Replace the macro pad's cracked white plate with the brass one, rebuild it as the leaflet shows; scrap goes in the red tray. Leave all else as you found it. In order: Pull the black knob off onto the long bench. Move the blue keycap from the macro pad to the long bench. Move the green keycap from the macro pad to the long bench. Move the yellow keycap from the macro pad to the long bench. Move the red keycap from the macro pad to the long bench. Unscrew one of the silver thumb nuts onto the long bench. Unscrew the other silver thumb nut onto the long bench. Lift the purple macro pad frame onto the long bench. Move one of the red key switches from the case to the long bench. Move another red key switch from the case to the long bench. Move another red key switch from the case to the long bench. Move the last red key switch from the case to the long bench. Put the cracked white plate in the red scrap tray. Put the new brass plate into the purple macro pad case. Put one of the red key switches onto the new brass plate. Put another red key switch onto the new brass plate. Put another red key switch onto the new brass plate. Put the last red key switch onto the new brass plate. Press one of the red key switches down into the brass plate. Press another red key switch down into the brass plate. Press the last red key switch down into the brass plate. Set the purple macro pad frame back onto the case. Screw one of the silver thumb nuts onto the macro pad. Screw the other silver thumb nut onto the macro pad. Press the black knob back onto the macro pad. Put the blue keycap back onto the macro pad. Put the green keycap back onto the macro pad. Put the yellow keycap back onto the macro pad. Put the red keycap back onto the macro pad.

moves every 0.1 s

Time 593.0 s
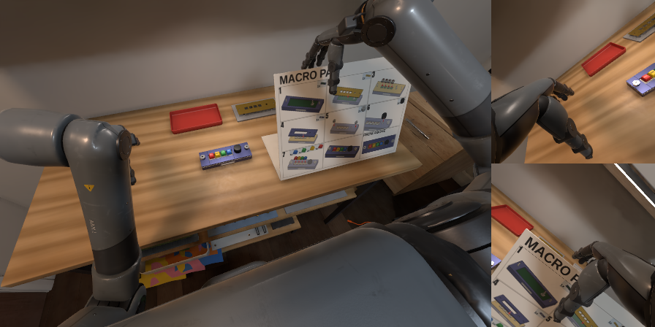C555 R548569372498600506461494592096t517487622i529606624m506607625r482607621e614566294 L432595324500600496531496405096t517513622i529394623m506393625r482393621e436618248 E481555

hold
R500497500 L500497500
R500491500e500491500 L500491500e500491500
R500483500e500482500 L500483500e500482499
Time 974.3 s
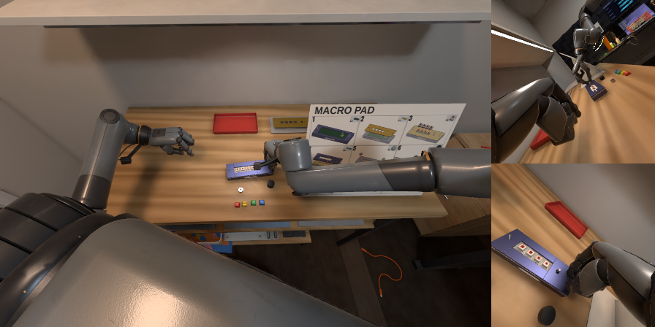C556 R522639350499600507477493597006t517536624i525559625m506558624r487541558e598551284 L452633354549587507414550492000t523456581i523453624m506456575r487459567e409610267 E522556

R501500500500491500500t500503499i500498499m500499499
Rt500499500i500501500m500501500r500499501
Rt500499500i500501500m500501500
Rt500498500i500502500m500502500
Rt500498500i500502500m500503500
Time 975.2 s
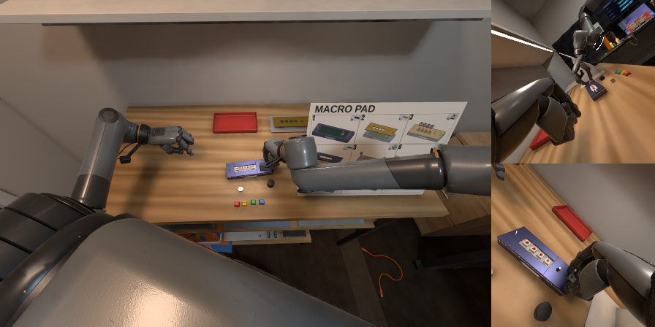C556 R523638350499600507469493595019t517530624i525566625m506564624r487541561e599549284 L452632354549587507414550492000t523456581i523453624m506456575r487459567e409610267 E522556

R500500500500501500500r500500504
R500500500500507500500i500499500r500500503
R499500500500515500500
R499500500500523500500r500500501
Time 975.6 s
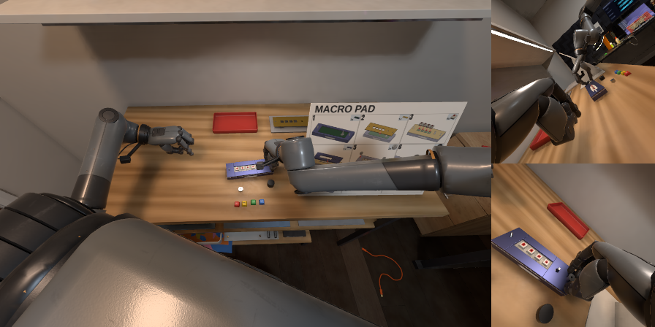C556 R523638350500600507480493598019t517529624i525565625m506564624r487540566e598551284 L452632354549587507414550492000t523456581i523453624m506456575r487459567e409610267 E522556

R498500500500530500500e485512509
R499501500500533500500e480512511
R499500501500534500500e478513511
R499501501500534500500e477515511
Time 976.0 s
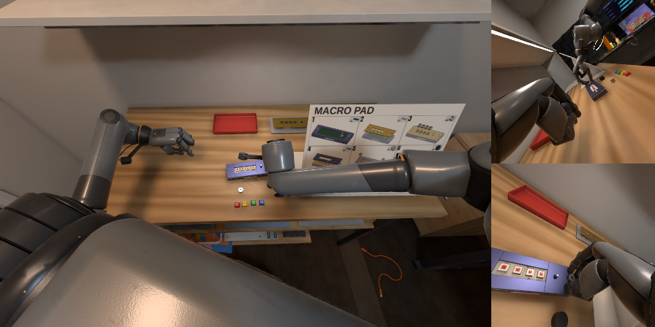C556 R523640350502600506520494598018t517529624i525564625m506564624r487540567e591558288 L452633354549587507414550492000t523456581i523453624m506456575r487459567e409610267 E522556

R499500500500534499500e476515510
R499499500500534499500e475515509
R499499500500533499500e474515508
R500500500500527499500e479512505
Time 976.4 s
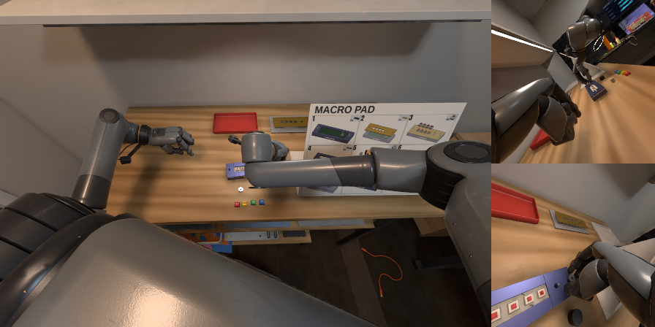C556 R523639349505600504569494572019t517529624i525564625m506564624r487540567e581563292 L452632354549587507414550492000t523456581i523453624m506456575r487459567e409610267 E522556

R500500500500519500500
R500500501500510500500
hold
R500500500
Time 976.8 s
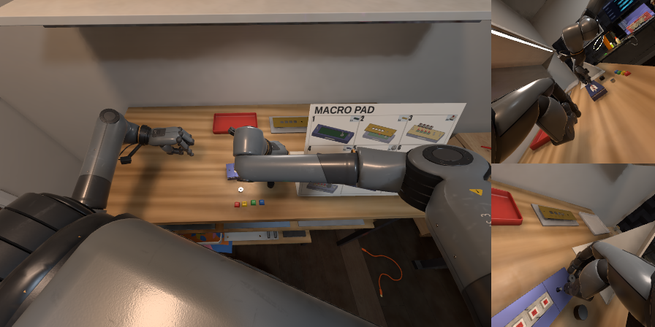C556 R523639349505600503581494559019t517529624i525564625m506564624r487540567e577566292 L452633354549587507414550492000t523456581i523453624m506456575r487459567e409610267 E522556

hold
Rt500504500i500498500m500498500
Rt500506500i500495500m500495500
Rt500506500
Rt500506500i500495500m500495500
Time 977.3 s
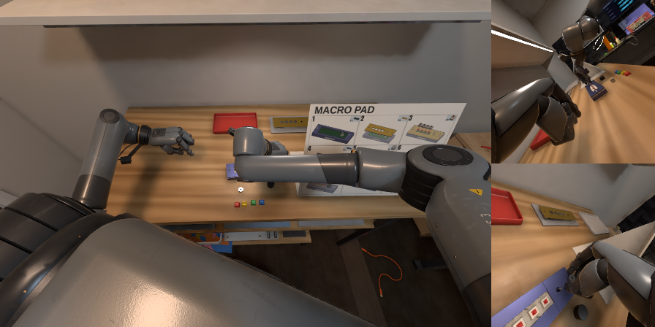C556 R523639349506600503581494559011t516533624i525561625m506560625r487540567e577566292 L452633354549587507414550492000t523456581i523453624m506456575r487459567e409610267 E522556

Rt500500499i500499500m500495500
Rt500503499i500499500m500499500
Rt501507498i500497499m500499499
Rt501511497i500495498m500498498r500500497
R500500500500499500500
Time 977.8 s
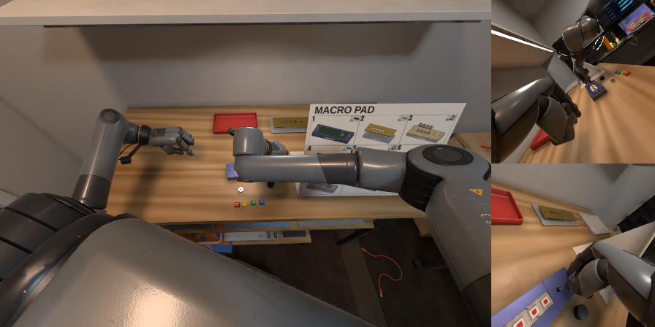C556 R523639349506600503580494559008t516535624i525560625m506559624r487540565e577566292 L452633354549587507414550492000t523456581i523453624m506456575r487459567e409610267 E522556

R500500500500495500500r500500497
R501500500500488500500m500497499r500500497
R501499500500481500500t502509498r500500497
R501499499500475500500r500500497
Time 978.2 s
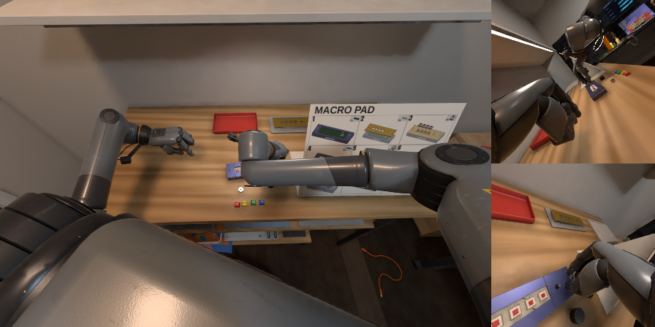C556 R523639349505600504566494575007t517535624i525560624m506558624r487540561e581565292 L452633354549587507414550492000t523456581i523453624m506456575r487459567e409610267 E522556

R501499499500472500500t501510497m500496498r500500497e521485495
R501500499500472500500t500511496i500494498e521484494
R501499500500472500500r500501497e520486492
R501499500500472500500t500510497e520487491
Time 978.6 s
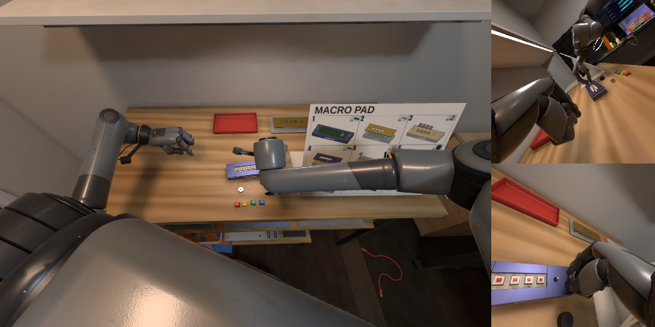C556 R523639349504600506535494593006t517536623i525560624m506558624r487540559e589559289 L452633354549587507414550492000t523456581i523453624m506456575r487459567e409610267 E522556

R501500500500471501500e519487491
R501499500500471501500r500501499
R502499500500472500500
R502500499500473500500
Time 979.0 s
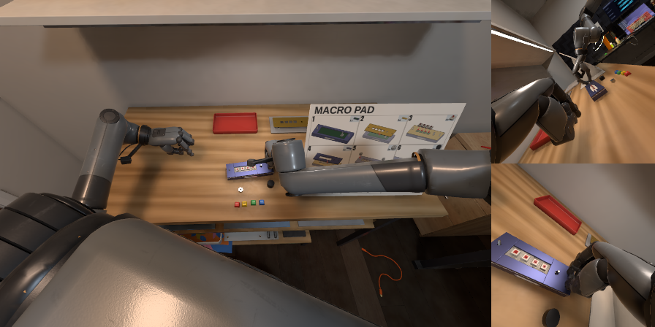C556 R523639350501600506489494599006t517536623i525560624m506558624r487542557e596554285 L452633354549587507414550492000t523456581i523453624m506456575r487459567e409610267 E522556

R501500499500478501500
R501500500500484501500t499507498i500495499m500497499r500501500e506492496
R501500500500491500500t500502500i500498500m500499500e502493499
Rt500499500i500501500m500501500r500499500
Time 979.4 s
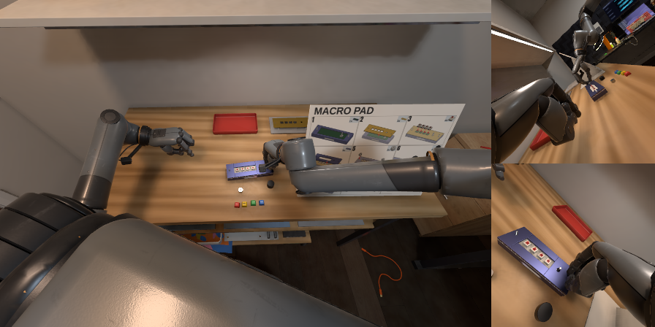C556 R522640350499600507469493595007t517536624i525560625m506558624r486543557e599551284 L452633354549587507414550492000t523456581i523453624m506456575r487459567e409610267 E522556

Rt500499500r500499500
Rt500498500i500502500m500502500
Rt500498500i500502500m500503500
Rt500496500i500503500m500504500
Rt500497500i500503500
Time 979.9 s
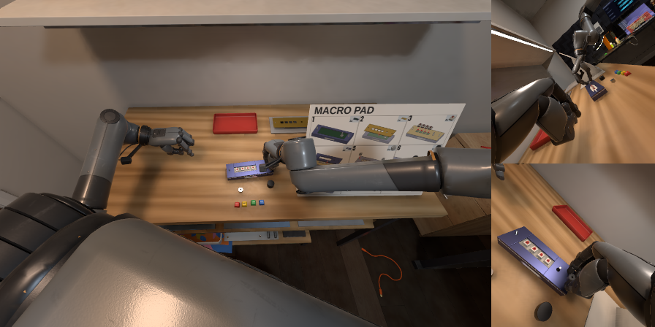C556 R522640350499600506469494595013t518533624i525563625m506561624r487541557e599551283 L452633354549587507414550492000t523456581i523453624m506456575r487459567e409610267 E522556

Rm500501500
Rt500498500i500499500m500501500r500499504
R500500500500501500500r500499505
R499500500500507500500i500499500r500499508
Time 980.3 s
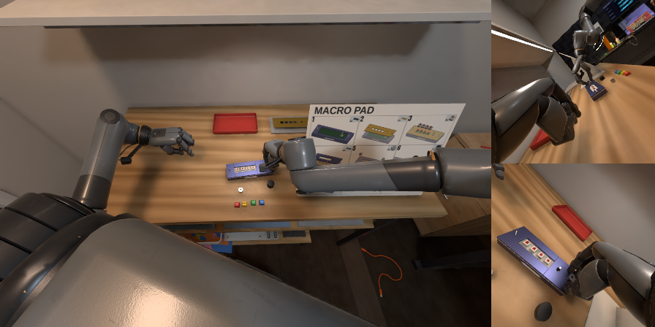C556 R523640350499600506470494595017t517530624i525564625m506563624r487541560e599551283 L452633354549587507414550492000t523456581i523453624m506456575r487459567e409610267 E522556

R499499500500514500500t499500500
R499499500500523500500r500500504e491509506
R499500500500530500500e485512509
R499500500500533500500r500500501e481514511
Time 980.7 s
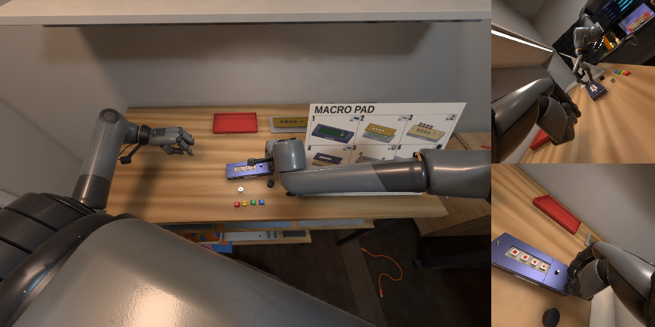C556 R523639350501600506501494600017t517530624i525564625m506563624r487540566e596555286 L452633354549587507414550492000t523456581i523453624m506456575r487459567e409610267 E522556

R499500500500534500500r500500501e479514511
R499500501500534499500e477515511
R500499501500534499500e475514510
R500500501500534499500e474515509
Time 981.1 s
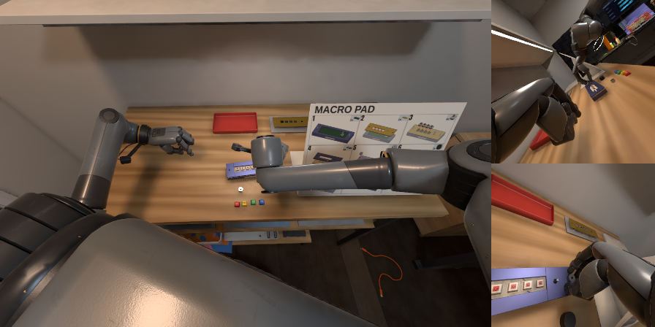C556 R523639349503600505549494587017t516530624i525564625m506563624r487540566e587561290 L452632354549587507414550492000t523456581i523453624m506456575r487459567e409610267 E522556

R499500501500533499500e474515508
R499500501500527499500e478513506
R499499501500519500500e484508503
R500500500500510500500
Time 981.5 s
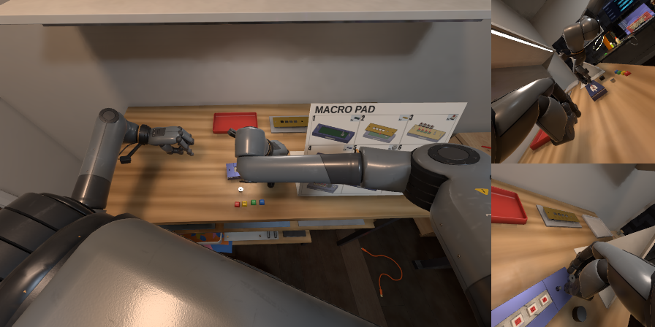C556 R523639349505600503579494561017t516530624i525564625m506563624r487540566e578566292 L452633354549587507414550492000t523456581i523453624m506456575r487459567e409610267 E522556

hold
hold
hold
Rt500504500i500497500m500498501
Rt500506500i499494500m500496501
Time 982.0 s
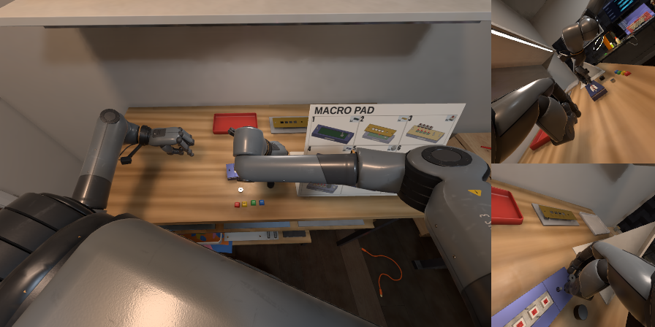C556 R523639349505600503581494559015t516532624i525563625m506563625r487540566e577567292 L452633354549587507414550492000t523456581i523453624m506456575r487459567e409610267 E522556

Rm500496500
Ri499494500m500494500
Rt500500499i500499499m500494499
R500500500500495500500t501503499i500497499m500499500
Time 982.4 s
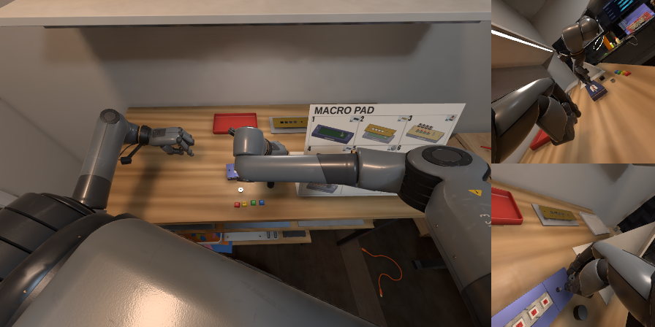C556 R523639349506600503580494560010t516533624i525560625m506558625r487540566e577567292 L452633354549587507414550492000t523456581i523453624m506456575r487459567e409610267 E522556

R500500500500488500500t501508498i500496499m500499499
R500500499500480500500t501511497i499494498m500498498r500500497
R500500499500475500500
R500500499500472500500r500500497e521486495
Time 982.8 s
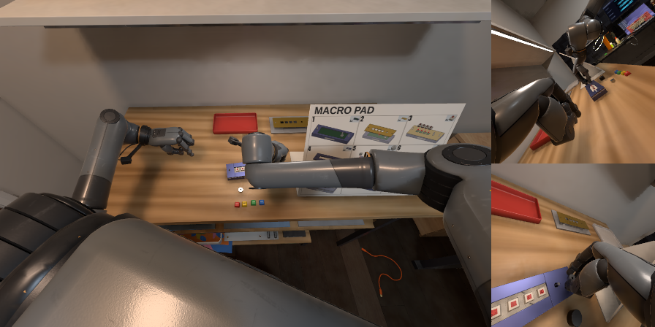C556 R523640349505600504562494578008t517535624i525560625m506558624r487540564e583564291 L452633354549587507414550492000t523456581i523453624m506456575r487459567e409610267 E522556

R500499499500472500500i499493498m500497499r500500497e521484494
R501499499500472500500t500510497i499492498r500500497e521486492
R501499500500472501500t500511497m500496498e520487491
R501499499500472501500r500500497e519488491
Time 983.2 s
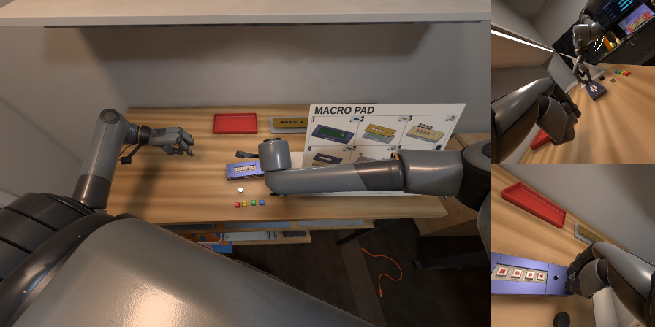C556 R523639350503600506525494597007t517535623i525559625m506558624r487540561e591558288 L452633354549587507414550492000t523456581i523453624m506456575r487459567e409610267 E522556

R501500499500472501500e518488491
R501500499500472500500r500501497
R501499500500473500500
R501499500500478501500
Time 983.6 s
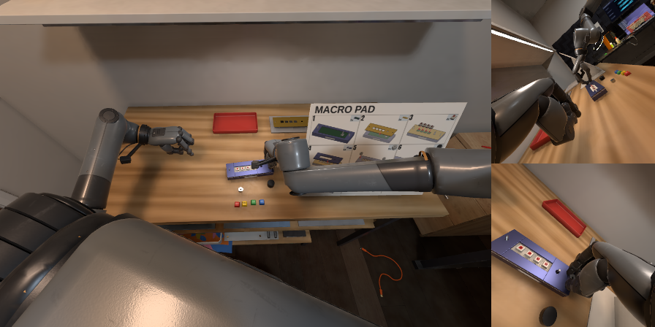C556 R522639350501600506484494598006t517536624i525559625m506558624r487541558e598552284 L452632354549587507414550492000t523456581i523453624m506456575r487459567e409610267 E522556

R501500500500484501500t500508498i500494498m500497499
R501500500500492500500t500503499i500498499m500499499
Rt500499500i500501500m500501500r500500501
Rt500499500i500501500
Rt500498500i500502500m500502500
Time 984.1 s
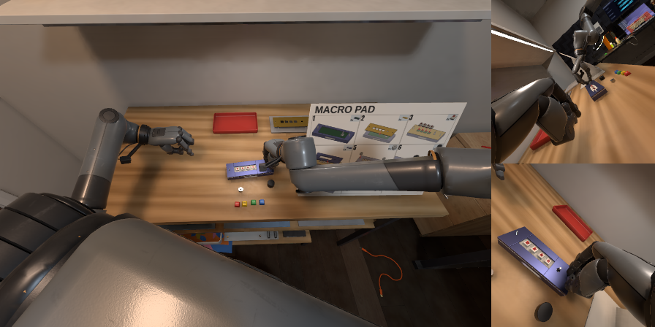C556 R522639350499600506469494595010t517534624i525561626m506559624r487541558e600551283 L452632354549587507414550492000t523456581i523453624m506456575r487459567e409610267 E522556

Rt500498500i500502500m500503500
Rt500495500i501505500m500505500r500499501
Rt500496500i500504499r500499504
Ri500502499m500502500r500499506
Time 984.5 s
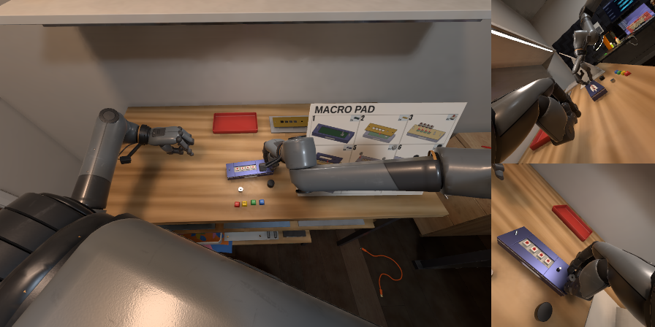C556 R522639350499600506470494595018t517530624i525565625m506564624r487540561e600551283 L452632354549587507414550492000t523456581i523453624m506456575r487459567e409610267 E522556

Ri500499500r500500506
Ri500499500r500500504
R500500500500506500500i500499500e497500502
R499500500500514500500r500500501e494504504
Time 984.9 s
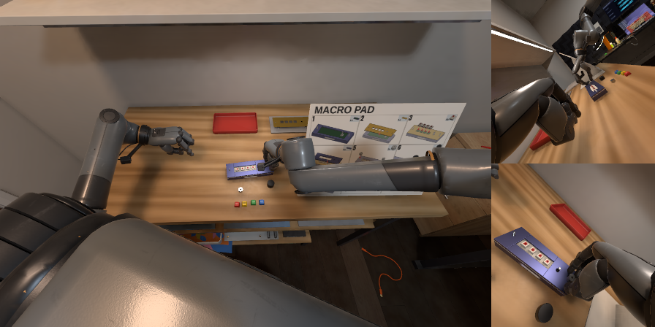C556 R523639350499600506476494597018t517530624i525564625m506564624r487540566e599552284 L452633354549587507414550492000t523456581i523453624m506456575r487459567e409610267 E522556

R499500500500524500500r500500501e490510506
R499500500500530500500e485514509
R499500500500533500500e482514510
R499500500500534500500e479515511
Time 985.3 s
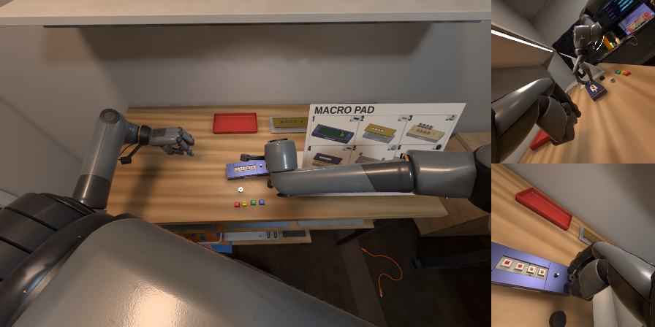C556 R523639349501600506519494598018t517530624i525564625m506564624r487540567e594557287 L452633354549587507414550492000t523456581i523453624m506456575r487459567e409610267 E522556

R499499501500534499500e477514511
R500500500500534499500e475515510
R500500500500534499500e474515509
R499500501500533499500e474515508
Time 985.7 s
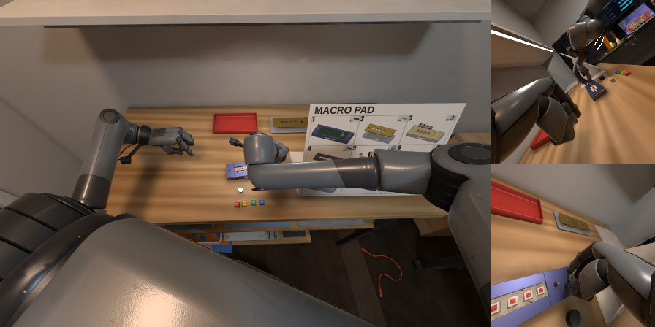C556 R523639349504600505559494580018t517530624i525564625m506564624r487540567e584563291 L452633354549587507414550492000t523456581i523453624m506456575r487459567e409610267 E522556

R499500501500527499500e478513506
R499500500500520499500e484509503
R500500500500510500500
R500500500500503500500
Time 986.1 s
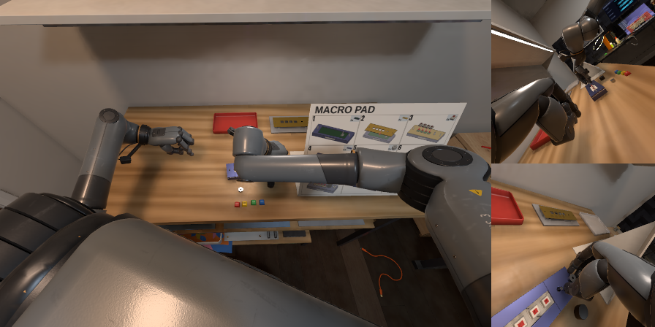C556 R523639349505600503581494559018t517530624i525564625m506564624r487540567e577567292 L452632354549587507414550492000t523456581i523453624m506456575r487459567e409610267 E522556

hold
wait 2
R501499499t500503500i500497500m500498500
Rt500506500i500495500m500496500
Ri500495500
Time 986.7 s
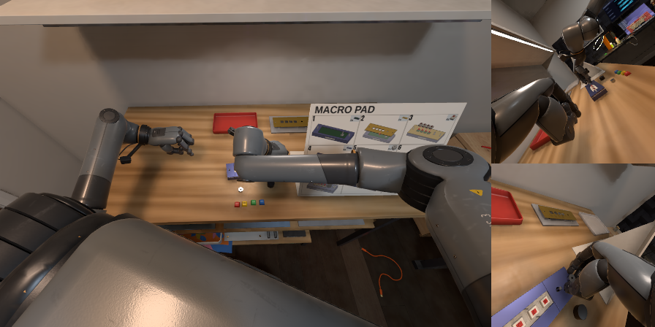C556 R523639349506600503581494559016t517531624i525563625m506563624r487540567e577567292 L452632354549587507414550492000t523456581i523453624m506456575r487459567e409610267 E522556

Rt500505500i499494500m500496501
Rt500500499i500499500m500496501
R500500500500495500500m500495500
R501500500500490500500t500502499i500498499m500499499
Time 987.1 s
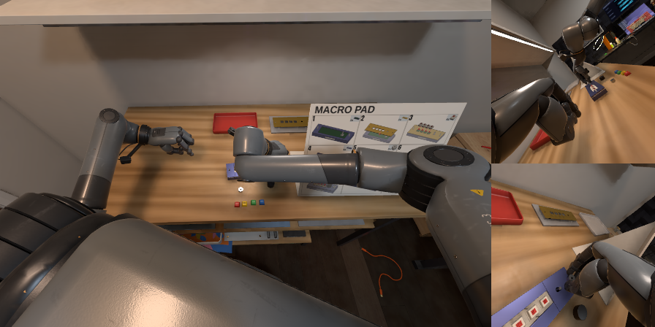C556 R523639349506600503579493561010t517533624i525560625m506558625r487540567e578566292 L452632354549587507414550492000t523456581i523453624m506456575r487459567e409610267 E522556

R500500500500483500500t500507499i500494499m500499499r500500499
R500500499500478500500t501511497i499493498m500498498r500500497
R500500499500476500500t501510498e518487496
R501500499500476500500m500497499r500500497e518486495
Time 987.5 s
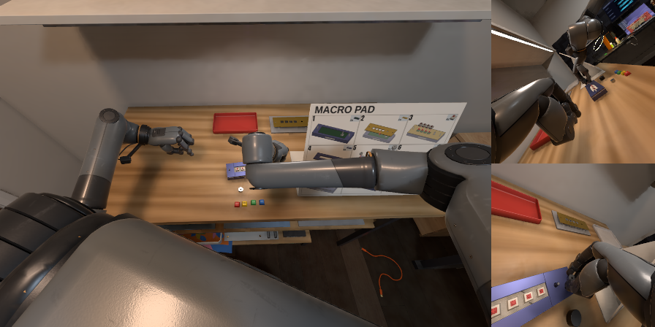C556 R523638349505600505558493581007t517535624i525559625m506558624r487540564e584562291 L452632354549587507414550492000t523456581i523453624m506456575r487459567e409610267 E522556

R501500499500476501500t501510497i499493498m500497499r500500497e518488493
R501500499500476501500t501511497m500496499r500500497e519489492
R501500499500476500500t501512496i499492497m500496498r500500497e517490493
R501500499500476500500r500500497e517490492
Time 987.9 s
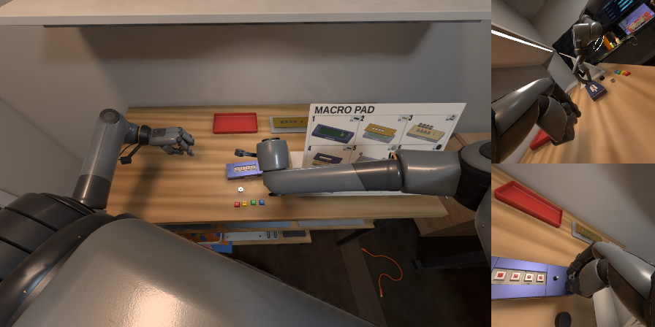C556 R523639349503600506530493595007t517535624i525560625m506557624r487540561e591558288 L452633354549587507414550492000t523456581i523453624m506456575r487459567e409610267 E522556

R501500499500476500500t501511497e515490492
R501500500500476500500r500501498e514490492
R501500500499476501500e513490492
R501500500499477501500e511490493
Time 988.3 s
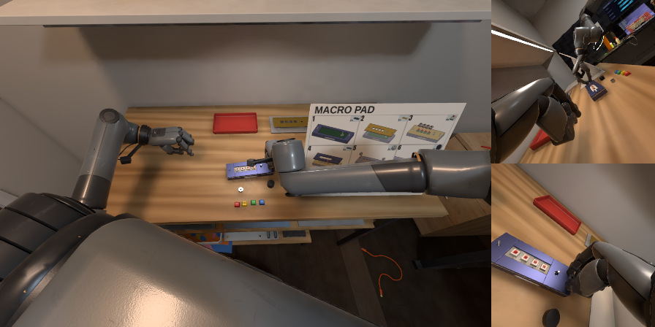C556 R523639350501600507494493600006t517535624i525559625m506557624r487541558e597554285 L452633354549587507414550492000t523456581i523453624m506456575r487459567e409610267 E522556

R501500500500481500500r500501499e508491495
R501500500500486500500t501508498i499494499m500497499
R501500500500493501500t500503499i500498499m500499499
Rt500499500i500501500m500501500r500499501
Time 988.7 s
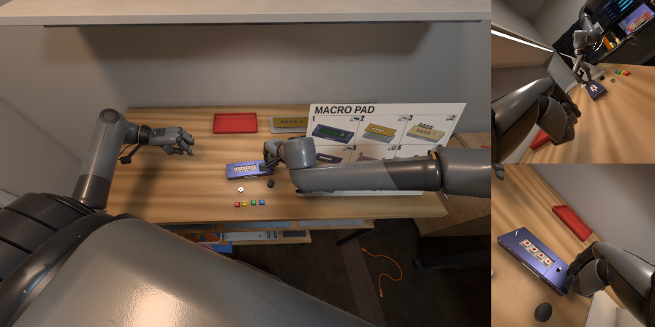C556 R522639350499600506469494595007t517535624i525560625m506557624r487542557e600551283 L452633354549587507414550492000t523456581i523453624m506456575r487459567e409610267 E522556

R501500500500500500500t500499500
Rt500498500i500502500m500502500
Rt500498500i500502500m500503500
Rt500495500i500504500m500505500r500500501
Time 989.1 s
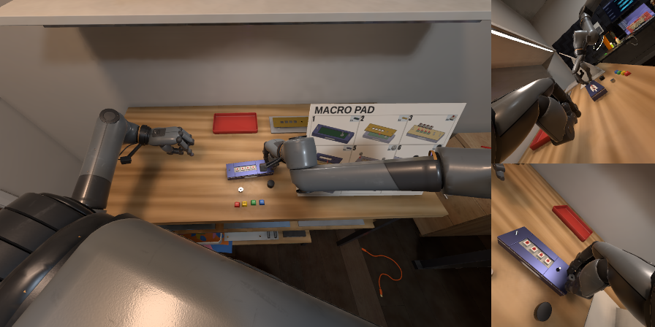C556 R523639350499600506469494595012t516533624i525563625m506560624r487541558e600551283 L452633354549587507414550492000t523456581i523453624m506456575r487459567e409610267 E522556

Ri500503499r500500504
Rt500498499i500501499r500499506
Rr500499506
R500500500500501500500r500500504
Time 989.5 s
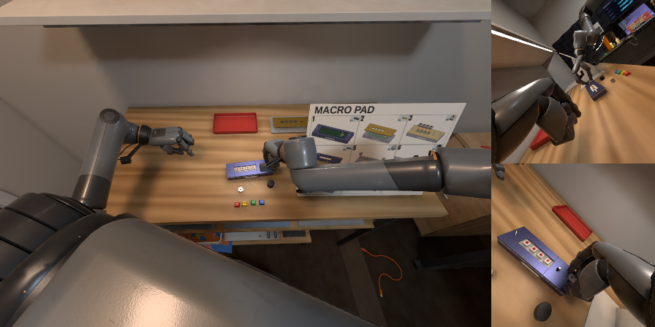C556 R523639350499600506469494595018t517530623i525564624m506564624r487540564e600551283 L452633354549587507414550492000t523456581i523453624m506456575r487459567e409610267 E522556

R500500500500507500500r500500503
R500500499500515500500
R499500499500523500500r500500501e491510506
R499500500500530500500e485511509
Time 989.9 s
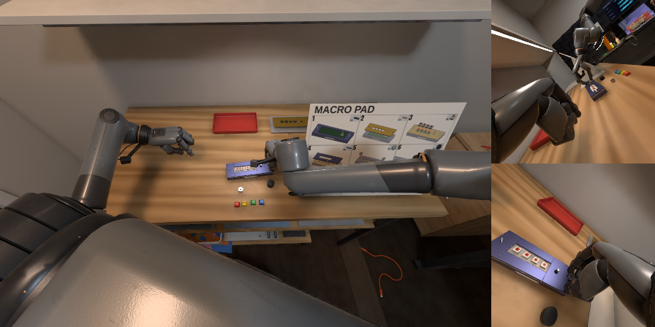C556 R523639350500600506495494600018t517530623i525564624m506564624r487540567e598553284 L452632354549587507414550492000t523456581i523453624m506456575r487459567e409610267 E522556

R498500500500533500500e481513511
R499500500500534499500e479514511
R499500500500534499500e477515511
R499499501500534499500e475515510
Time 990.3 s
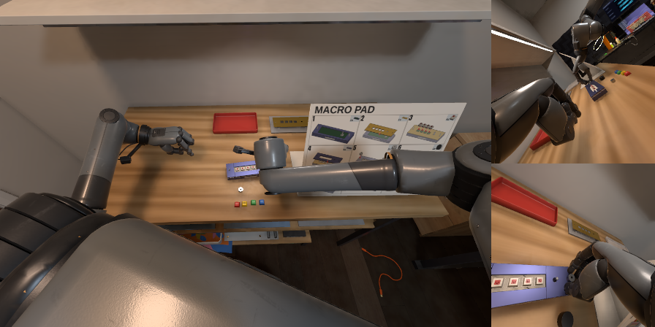C556 R523639349503600505543494590018t517530623i525564624m506564624r487540567e589559289 L452632354549587507414550492000t523456581i523453624m506456575r487459567e409610267 E522556

R499500501500534499500e474515509
R499500501500533499500e474514508
R500500500500527500500
R500499500500519500500
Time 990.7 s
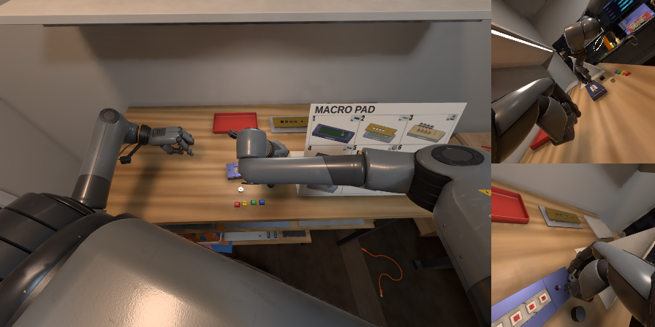C556 R523639349505600503577494563018t517530623i525564624m506564624r487540567e580566292 L452632354549587507414550492000t523456581i523453624m506456575r487459567e409610267 E522556

R500499500500510499500
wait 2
R500500500500500500500
Rt500501500i500498500m500498500
Rt500503500i500496500m500495500
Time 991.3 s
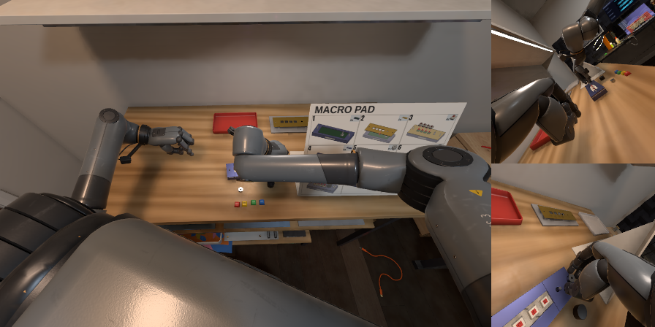C556 R523638349506600503581494559016t517530623i525563624m506563624r487540567e577567292 L452632354549587507414550492000t523456581i523453624m506456575r487459567e409610267 E522556

hold
Ri500496500m500495500
Rt500503501i500501500m500495500
Rm500495500
